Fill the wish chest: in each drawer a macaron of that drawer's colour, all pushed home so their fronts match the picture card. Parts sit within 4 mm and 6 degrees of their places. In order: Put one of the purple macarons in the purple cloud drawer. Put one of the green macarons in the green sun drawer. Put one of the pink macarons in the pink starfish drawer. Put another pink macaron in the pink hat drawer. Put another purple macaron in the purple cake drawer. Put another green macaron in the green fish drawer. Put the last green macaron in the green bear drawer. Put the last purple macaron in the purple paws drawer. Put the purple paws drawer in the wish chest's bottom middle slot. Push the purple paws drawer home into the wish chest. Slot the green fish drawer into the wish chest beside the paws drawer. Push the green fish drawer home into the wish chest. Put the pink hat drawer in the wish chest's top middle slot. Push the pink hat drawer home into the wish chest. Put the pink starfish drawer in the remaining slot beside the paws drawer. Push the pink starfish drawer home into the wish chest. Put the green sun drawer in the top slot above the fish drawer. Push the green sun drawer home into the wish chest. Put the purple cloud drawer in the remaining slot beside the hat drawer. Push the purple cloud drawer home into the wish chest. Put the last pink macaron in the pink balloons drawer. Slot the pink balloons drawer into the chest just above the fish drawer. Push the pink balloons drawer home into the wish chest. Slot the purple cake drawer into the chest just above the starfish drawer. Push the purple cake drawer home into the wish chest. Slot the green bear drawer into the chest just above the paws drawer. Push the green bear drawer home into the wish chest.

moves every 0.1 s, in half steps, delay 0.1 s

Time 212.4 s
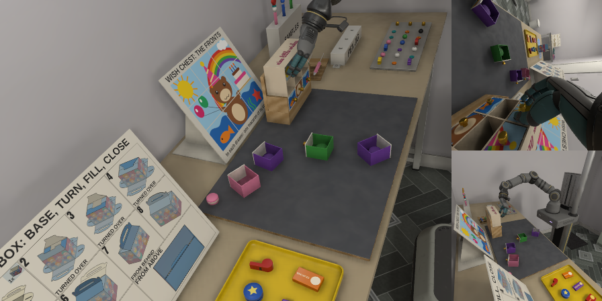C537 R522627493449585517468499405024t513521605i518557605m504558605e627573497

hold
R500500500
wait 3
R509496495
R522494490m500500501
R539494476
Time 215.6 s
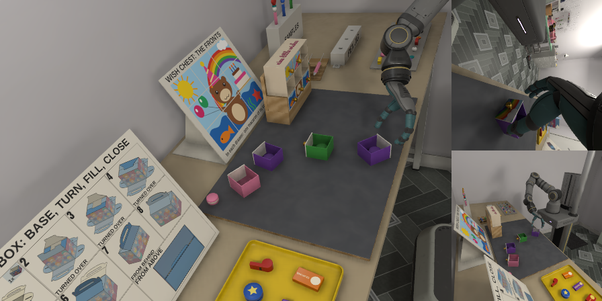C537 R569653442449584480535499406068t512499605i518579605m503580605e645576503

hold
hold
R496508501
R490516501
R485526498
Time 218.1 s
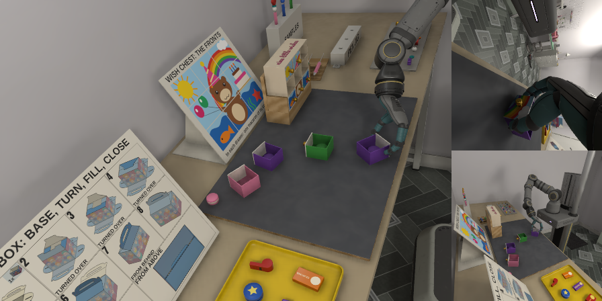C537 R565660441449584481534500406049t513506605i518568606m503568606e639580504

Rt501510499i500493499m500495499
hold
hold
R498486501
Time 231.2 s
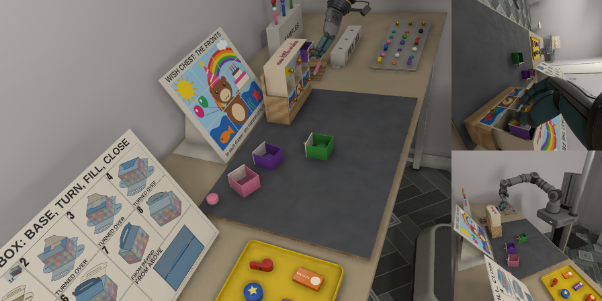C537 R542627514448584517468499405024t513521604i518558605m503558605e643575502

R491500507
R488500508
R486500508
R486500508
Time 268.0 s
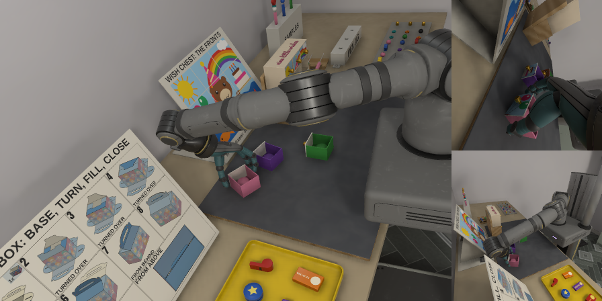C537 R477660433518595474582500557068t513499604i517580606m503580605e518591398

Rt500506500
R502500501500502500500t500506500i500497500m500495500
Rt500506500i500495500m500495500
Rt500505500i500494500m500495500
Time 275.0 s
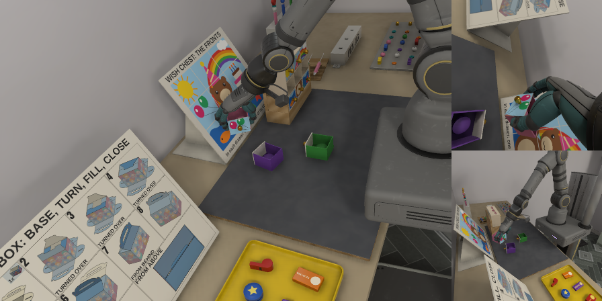C537 R482633450496595532401500489048t513510604i518570605m503570605e562533423

R525502514498464501500
R530500518498462501500
R534496524499458502500
R539494526499456504500
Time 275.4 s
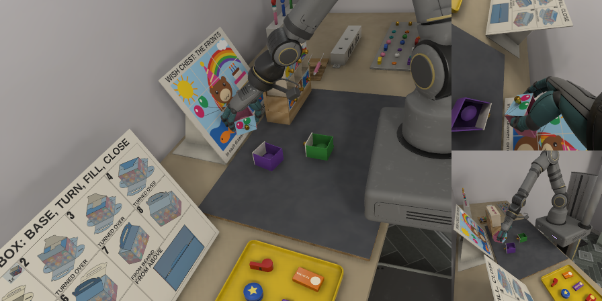C537 R486634452491595530404500471048t513510604i518570605m503570605e571536439

R544494529499456504500
R548496530501456504500t502510499
R553498533501456502500e619634589
R561500533501454502500e612636566
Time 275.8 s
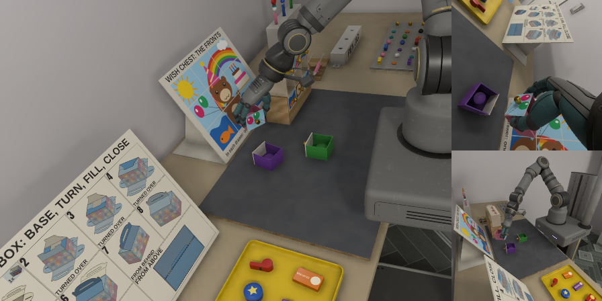C537 R492634455483595527413499450048t513510604i518570605m503570605e588549459

R572502534498454501500
R585504534498456501500
R599506534500460500500t499510499
R610506535500464500500
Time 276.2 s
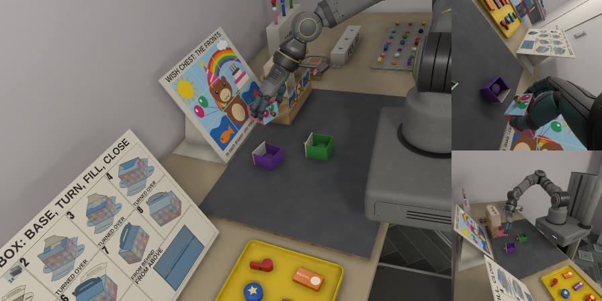C537 R504634461476594522430498429048t515510604i518570605m503570605e609573467

R617506538500468500500
R616506544499472498500
R610508552499476498500
R600512561499478496500
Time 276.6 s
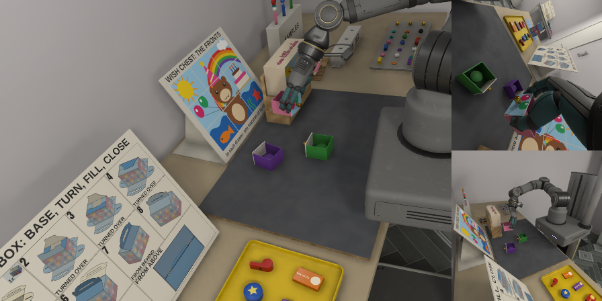C537 R519635467472594518441498419047t514510604i518570605m503570605e621580463

R586514569499484496500
R569514574497488497500e514528492
R547512572498492499500
R524508562
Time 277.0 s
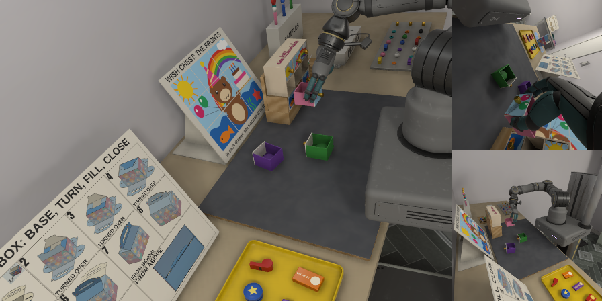C537 R534636477470594515450498414047t514510604i518570605m503570605e627585458

R495504549
R476502534
R469502523501500498500
R473502514
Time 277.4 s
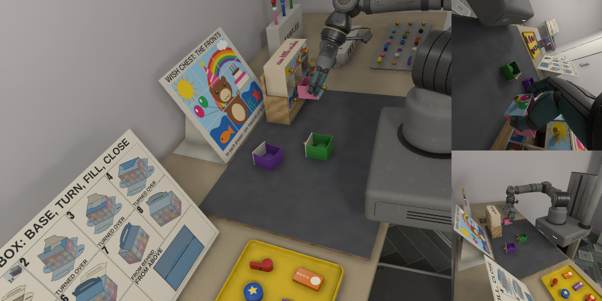C537 R536637485470594514452498412047t514510604i518570605m503570605e625588461

hold
hold
hold
hold
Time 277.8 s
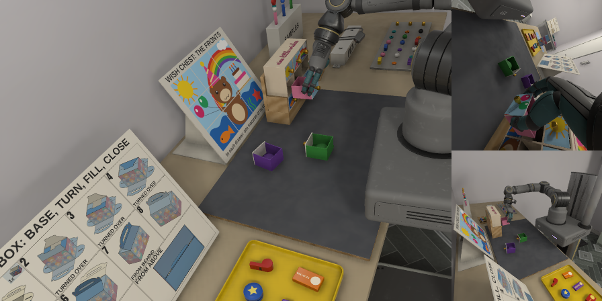C537 R532638487471595514452498412047t514510604i518570605m503570605e622587463

hold
hold
hold
R498498499
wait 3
R498500501
R496500501501500502500
R494498502
R493498504501498504500
R493496504501498504500
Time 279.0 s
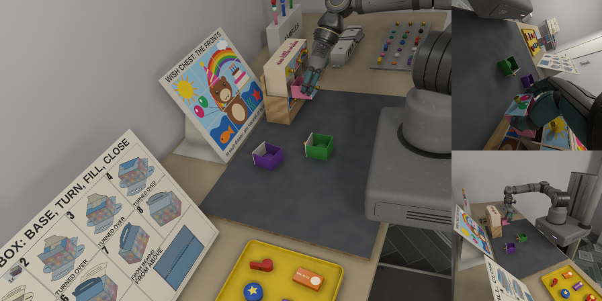C537 R532638487470594515452498412047t514510604i518570605m503570605e622587463

R493496504502498506500
R493496504
R493498504502498506500
R493498504
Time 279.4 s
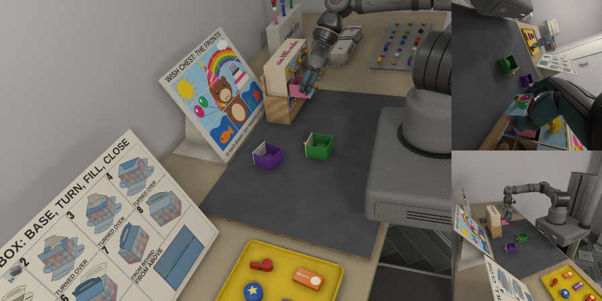C537 R531637487468594515453498412047t514510604i518570605m503570605e621588463

R494498502503498503500
R496498501
hold
R498500501500500500500
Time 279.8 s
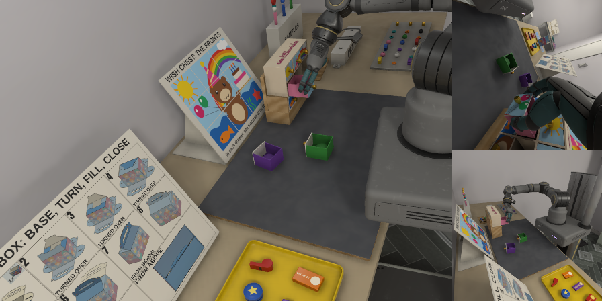C537 R530637488466593516454498411047t514510604i518570605m503570605e621589463

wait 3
R497498503
R491498505t499509499i499494499m501496499
R488498508
R485500506
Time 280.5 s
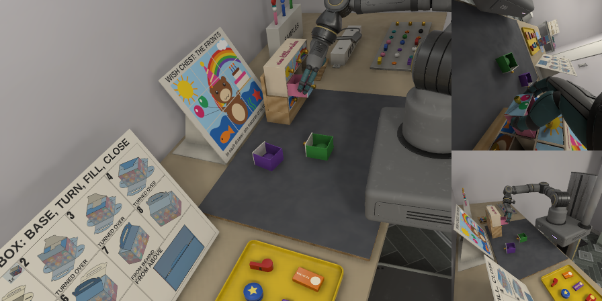C537 R530637488466593516454498411047t513510604i517570605m504570605e621589464

R486500508
R486500508
R486500508
R486500508
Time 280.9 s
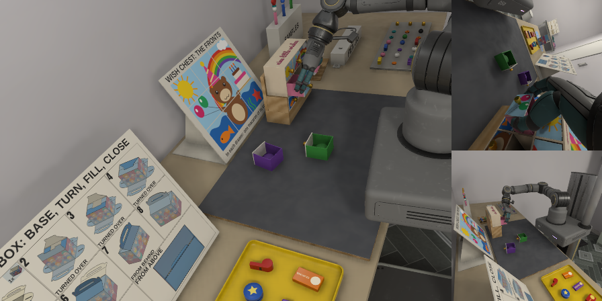C537 R528637489466593516454498411047t513510604i517569605m504570605e619589465

R486500508
R486498508
R486500508498498501500
R486500508
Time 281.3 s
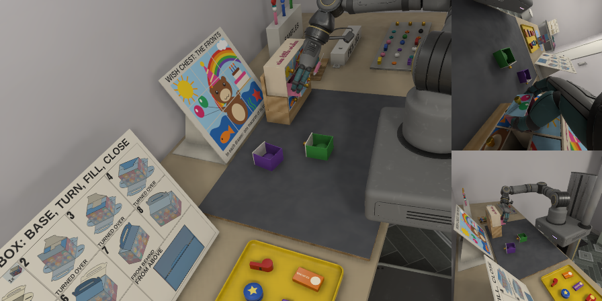C537 R525637491466593515454498411047t513510604i517569605m504570605e617589467

R486500508
R486500508
R489500505t501510500m500497500
hold
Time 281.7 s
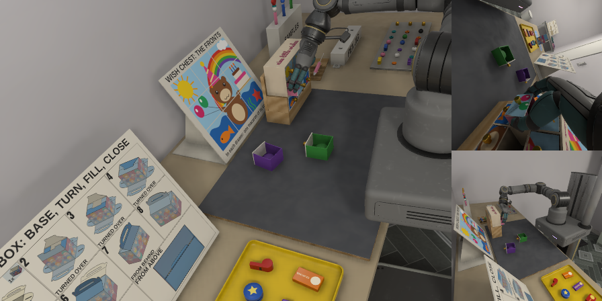C537 R523637492466593514454497411048t513510604i517570605m504570605e614589468

hold
hold
Rt501508500i500495500
Rt500503500i500498500m500499500
R498500499t500499500i500501500m500501500
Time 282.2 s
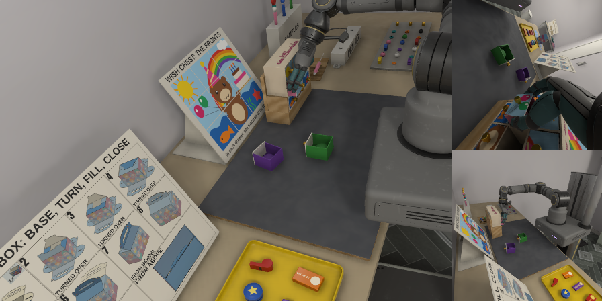C537 R523637492466593514454497411048t513510605i517570605m504571605e614589468

Rt500499500i500501500
Rt500498500i500502500m500502500
Rt500498500i500502500m500503500
Rt500494500i500505500m500505500
Ri500504500
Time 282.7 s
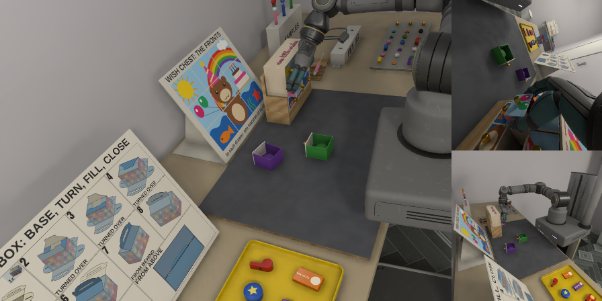C537 R523637492466593514454497411052t513507605i517572605m504573605e614589468

Rm500502500
hold
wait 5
R501500498501498502500
R505502496504496505500
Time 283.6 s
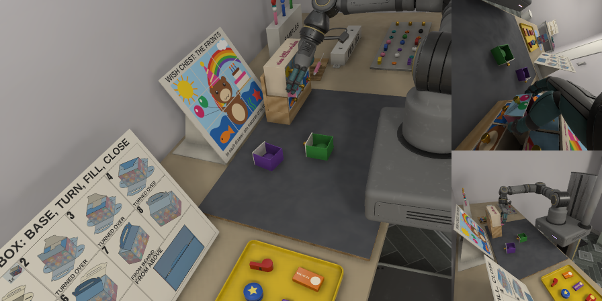C537 R523637492465593514454497411061t513502605i517576605m504576605e614589468

R509502495505494509500
R511502495507494510500
R511502495505494511500
R510504493507492510500e520520488
